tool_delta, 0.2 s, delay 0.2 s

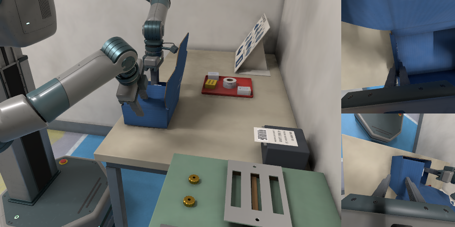R -98 428 808, 12 83 55, 17 -56 81, 54. L -68 507 1061, -1 100 -1, -20 -2 -98, 9. Base. Camera 1313, 0 50 87, 100 1 0

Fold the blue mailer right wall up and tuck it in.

R500504515495500500499 L500501502502500500495 B500500500
